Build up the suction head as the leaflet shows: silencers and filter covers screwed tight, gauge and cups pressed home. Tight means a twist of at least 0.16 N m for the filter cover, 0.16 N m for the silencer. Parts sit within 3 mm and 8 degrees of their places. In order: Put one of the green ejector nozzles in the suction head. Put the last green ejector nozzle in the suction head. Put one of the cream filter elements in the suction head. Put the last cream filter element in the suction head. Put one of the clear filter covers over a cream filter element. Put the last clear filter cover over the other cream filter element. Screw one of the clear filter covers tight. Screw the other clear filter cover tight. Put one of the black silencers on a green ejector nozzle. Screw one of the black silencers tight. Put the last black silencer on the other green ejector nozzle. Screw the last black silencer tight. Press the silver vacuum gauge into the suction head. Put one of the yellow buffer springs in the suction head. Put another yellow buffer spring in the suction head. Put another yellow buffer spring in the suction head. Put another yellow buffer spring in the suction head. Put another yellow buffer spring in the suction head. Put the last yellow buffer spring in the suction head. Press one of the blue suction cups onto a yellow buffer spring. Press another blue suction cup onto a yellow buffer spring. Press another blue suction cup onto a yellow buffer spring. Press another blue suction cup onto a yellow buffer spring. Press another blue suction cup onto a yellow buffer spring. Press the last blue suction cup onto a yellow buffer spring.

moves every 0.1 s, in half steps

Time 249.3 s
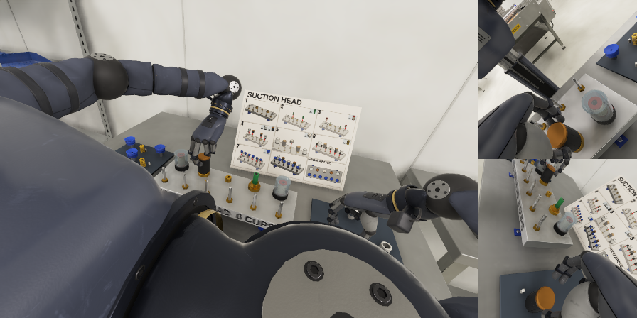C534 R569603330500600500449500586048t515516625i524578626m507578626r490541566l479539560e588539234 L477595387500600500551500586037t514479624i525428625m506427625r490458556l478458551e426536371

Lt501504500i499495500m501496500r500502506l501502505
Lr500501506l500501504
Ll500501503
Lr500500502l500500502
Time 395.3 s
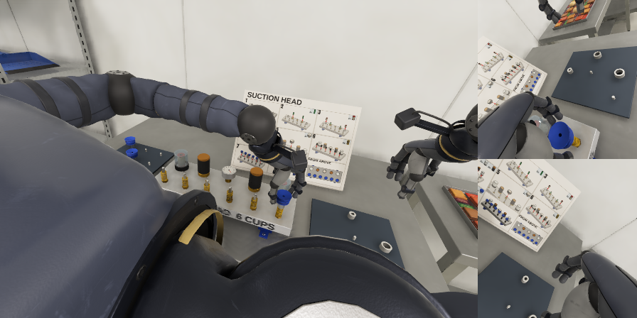C534 R593572340500600500533500594052t515513624i524580626m506580626r490540566l479539560e588535237 L533592346500600493414497449049t514485624i524421625m507421625r490459562l478459555e435542367

Lr500500502
L499498498l501501503
L499484498r500500502
L496470501r500500502l501500502
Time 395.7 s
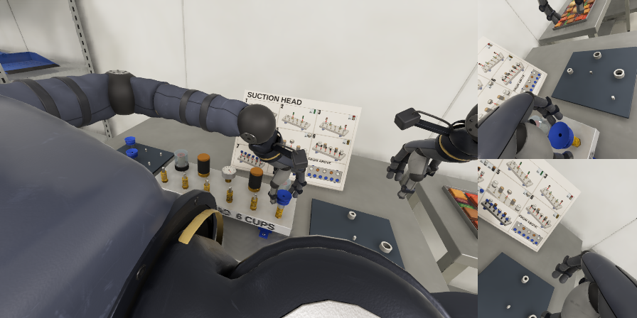C534 R593572340500600500533500594052t515513624i524580626m506580626r490540566l479539560e588535237 L533591346500600493414497449049t514485624i524421625m507421625r490459564l478461558e436542367

L480464511
L461466521r500500502l500500501
L436474536502496499500
L414484547502492499500
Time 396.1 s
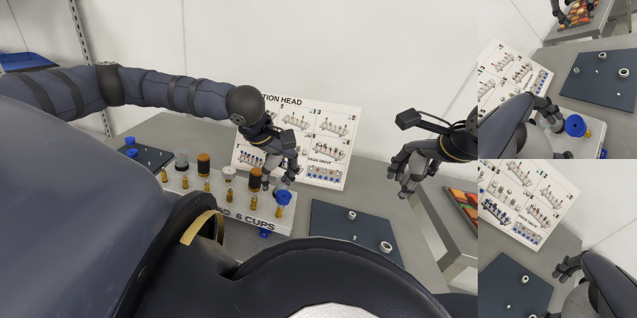C534 R593572340500600500533500594052t515513624i524580626m506580626r490540566l479539560e588535237 L525584351501600494415497448049t514485624i524421625m507421625r490459566l479461560e427539371

L403490552501492502500e403490525
L402496553501494502500e396492517
L403498552501494502500e397496512
L406500554500492500500
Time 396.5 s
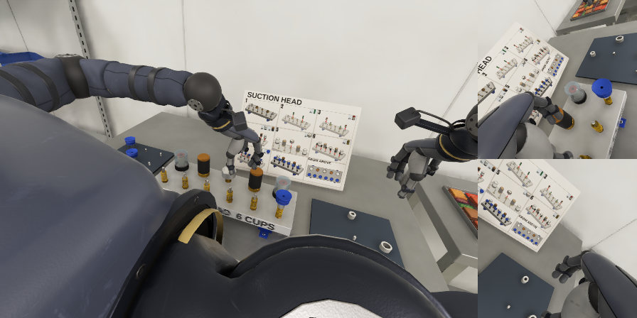C534 R593572340500600500533500594052t515513624i524580626m506580626r490540566l479539560e588535237 L506582361501600495418498444049t514485624i524421625m507421625r490459566l478461560e405537375

L408506553501492502500
R500498500 L410508552501492502500
L409510550503492501500
L409510550503492501500e405498478
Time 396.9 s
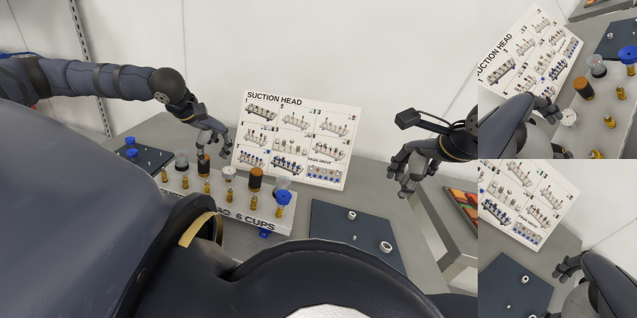C534 R593572340500600500533500594052t515513624i524580626m506580626r490540566l479539560e588536237 L484584374501600496422498438049t514485624i524421625m507421625r490459566l478461560e384540373

L409508550501494502500
L408508553500494500500
L406512554500492500500
L404512554503492501500
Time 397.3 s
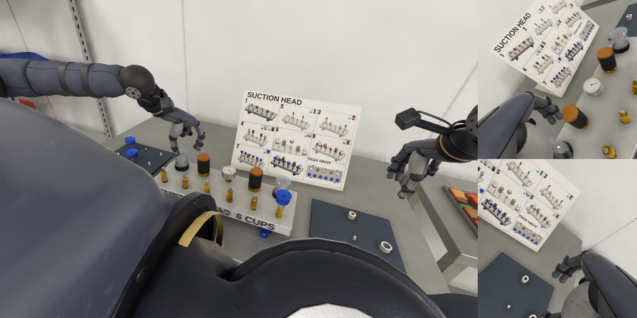C534 R593572340500600500533500594052t515513624i524580626m506580626r490540566l479539560e588536237 L464586386501600497425499434049t514485624i524421625m507421625r490459566l478461560e364540366

L405514552503492501500
L407514549501492502500e433494455
L407514551500492500500
L407516556502492499500
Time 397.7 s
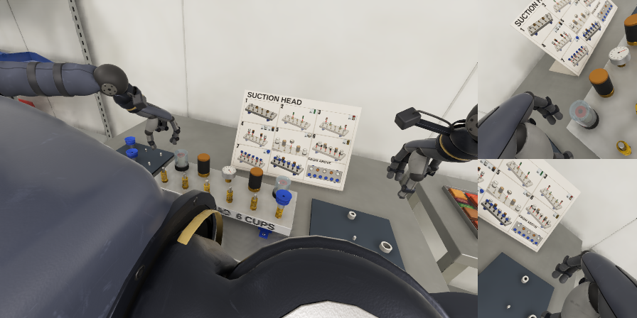C534 R593572340500600500533500594052t515513624i524580626m506580626r490540566l479539560e588535237 L443589397501600498429499429049t514485624i524421625m507421625r490459566l478461560e349540356

L407522557503492501500
L409524557501492502500
L410526554501492502500
L412530552503492501500
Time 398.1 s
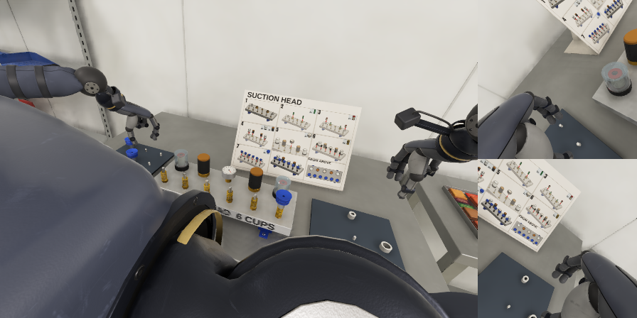C534 R593572340500600500533500594052t515513624i524580626m506580626r490540566l479539560e588535237 L423594409500600499433499425049t514485624i524421625m507421625r490459566l478461560e340541348

L418538545502494499500
L426548537502494499500
L452548522
L480540509
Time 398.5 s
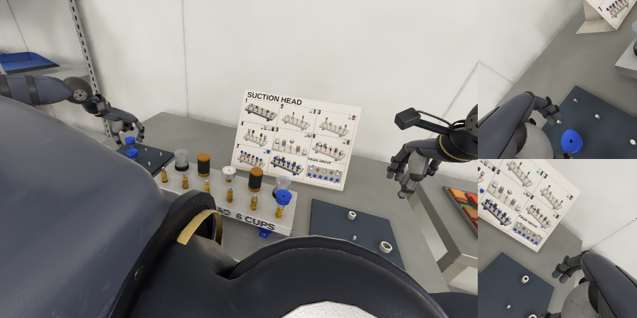C534 R592572340500600500533500594052t515513624i524580626m506580626r490540566l479539560e588535237 L408604417500600500437500423049t514485624i524421625m507421625r490459566l478461560e337543343

L496522501
L500506500
hold
hold
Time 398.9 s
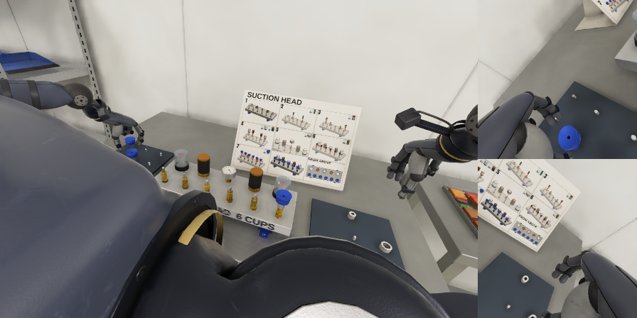C534 R593572340500600500533500594052t515513624i524580626m506580626r490540566l479539560e588535237 L408607418500600500436500423049t514485624i524421625m507421625r490459566l478461560e337544343

L500514500e504496505
L502530499
L500536500
L500534500
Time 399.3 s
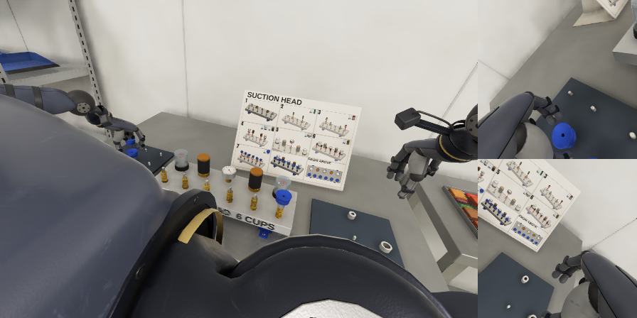C534 R593572340500600500533500594052t515513624i524580626m506580626r490540566l479539560e588535237 L408613418500600500437500423049t514485624i524421625m507421625r490459566l478461560e337544344

L500520500
hold
hold
Lt501496500i500504500m500504500
L500500500t501495500i500505500m500505500
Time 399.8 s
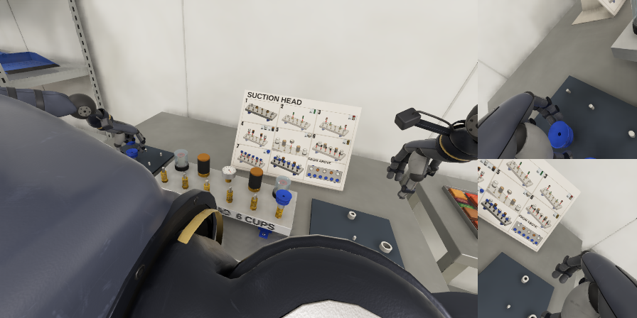C534 R593572340500600500533500594052t515513624i524580626m506580626r490540566l479539560e588535237 L408614418500600500436500423045t515483625i524423625m507423625r490459566l478461560e338545344

Lt500495500i500505500m500505500
Lt500496500i500505500m500505500
Lt500496500i500505500m500505500
Lt500496500i500505500m500505500
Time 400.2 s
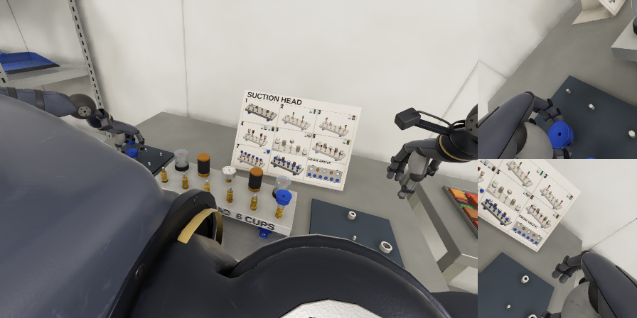C534 R593572340500600500533500594052t515513624i524580626m506580626r490540566l479539560e588535237 L408614418500600500437500423035t515479625i524429625m506429625r490459566l478461560e338545344

Lt500496500i500505500m500505500
Lt500497499i500501499m500501499
Lt501489498i499504499m500504498r500500498l501500498
Lt502481495i499507498m499507497r500500497l501500497
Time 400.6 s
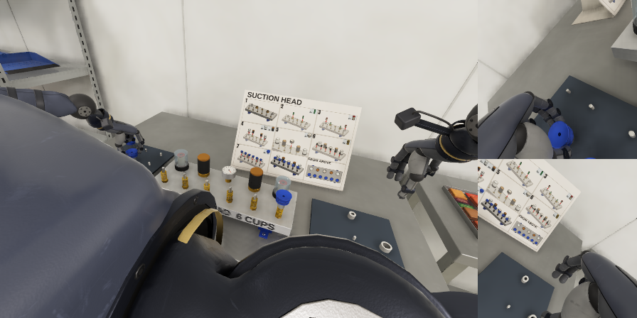C534 R593572340500600500533500594052t515513624i524580626m506580626r490540566l479539560e588535237 L408614418500600500437500423032t515478624i524431625m507431625r490459566l479461559e338545344

L500498500t502480495i499509498m499509497
L500488500t501480495i499511498m500510497r500500497l501500497
L499474498t501481495m500510497r500500497
L497460499l501500498
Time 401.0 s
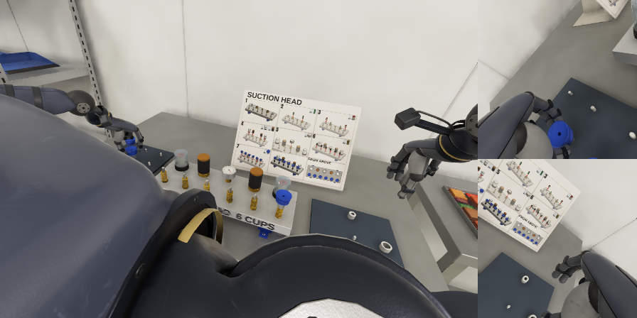C534 R593572340500600500533500594052t515513624i524580626m506580626r490540566l479539560e588535237 L407611418500600500437500423030t515476624i524431626m506431625r490460561l479461555e337544344

L497452499t502481495r500500497l500500498
L500456500
L502468499r500499497l500500498
L502484499498500501500
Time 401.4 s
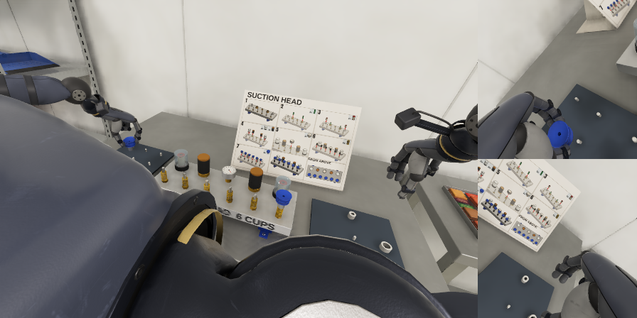C534 R593572340500600500533500594052t515513624i524580626m506580626r490540566l479539560e588535237 L408602417500600500437500423029t515476624i524431626m506431625r490459559l479461553e336542343

hold
Lr500499498l500499499
hold
L500496500
L508484498t503481495r500499499l500499499
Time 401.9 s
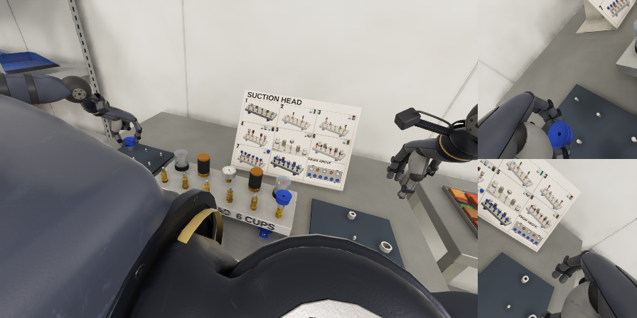C534 R593572340500600500533500594052t515513624i524580626m506580626r490540566l479539560e588535237 L408602417500600499437500423029t515476624i524431626m506431625r490458557l478460552e336542343

L518468492
L543458478
L567454461500502500500
L581456451501504502500
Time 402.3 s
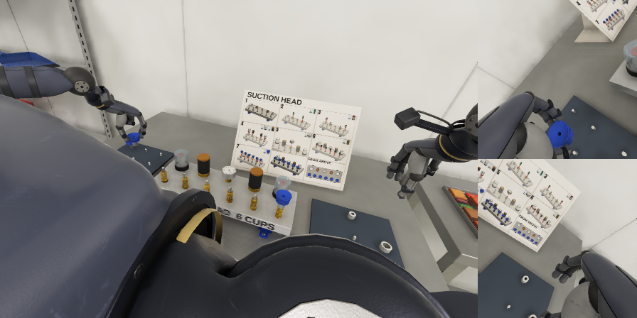C534 R592572340500600500533500594052t515513624i524580626m506580626r490540566l479539560e588535237 L414595414500600500436500423030t515476624i524431626m506432625r490457556l478459551e338541345

L584460448500506500500e521488527
L584468448500506500500e529490533
L586472447500504500500e538494538
L589476444500504500500e543490543
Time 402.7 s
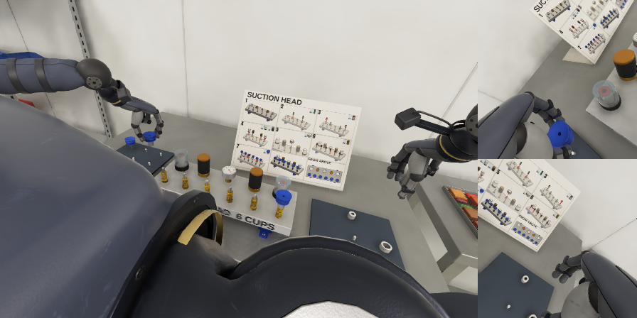C534 R593572340500600500533500594052t515513624i524580626m506580626r490540566l479539560e588535237 L435586401500600500433500425029t515476624i524431626m506432625r490457556l478459551e344539352

L589478444500504500500
R500500500 L590478446498504501500
L592478447497506499500
R500500500 L593482449
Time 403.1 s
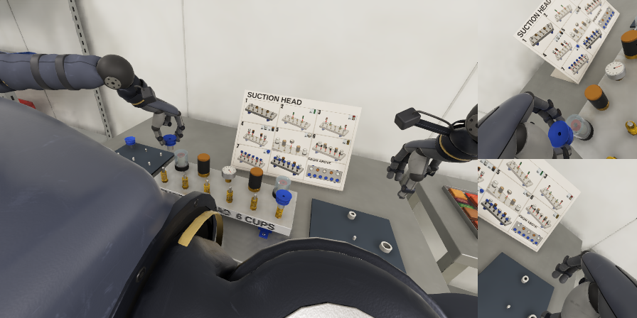C534 R593572340500600500533500594052t515513624i524580626m506580626r490540566l479539560e588535237 L454582389500600500431500428029t515476624i524431626m506432625r490457556l478459551e357538362

L593486449500504500500
L592486447500504500500e587486541
L592486447500504500500
L590488446500504500500
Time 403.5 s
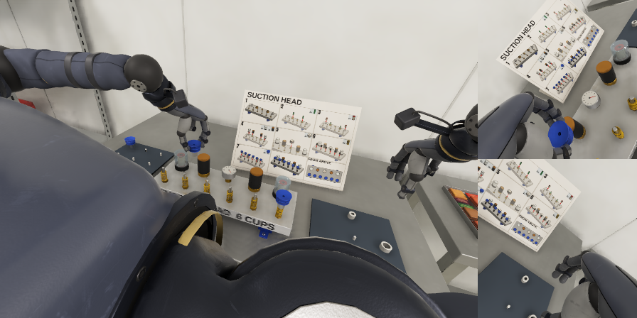C534 R593572340500600500533500594052t515513624i524580626m506580626r490540566l479539560e588535237 L475579378500600499429499430029t515476624i524431626m506432625r490457556l478459551e376535371

L590490446502506499500
L592494445
L593498444500504500500e604488510
L593502444500504500500
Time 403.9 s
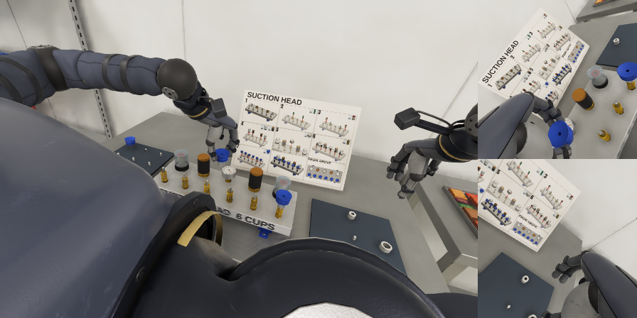C534 R593572340500600500533500594052t515513624i524580626m506580626r490540566l479539560e588536237 L495577366500600500427500432029t515476624i524431626m506432625r490457556l478459551e399534375

L592506445499504498500
L586516447499504498500
L578526454500504500500
L549534469
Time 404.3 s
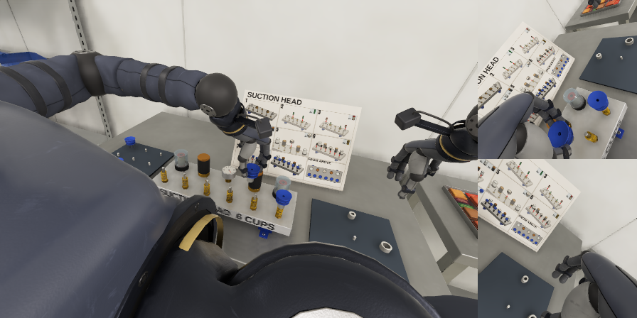C534 R593572340500600500533500594052t515513624i524580626m506580626r490540566l479539560e588536237 L511580355500600500425499434029t515476624i524431626m506432625r490457556l478459551e421535372

L520534485
L503524497e504506501
L499516498t501481495i498511497m500508498l500499500e498504501
L499508498
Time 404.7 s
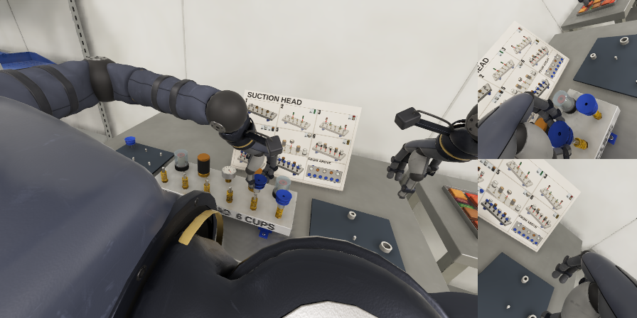C534 R593572340500600500533500594052t515513624i524580626m506580626r490540566l479539560e588535237 L516586352500600500424500435029t515476624i524431626m506432625r490457556l478459551e424537372

hold
hold
L498500501
L498500501
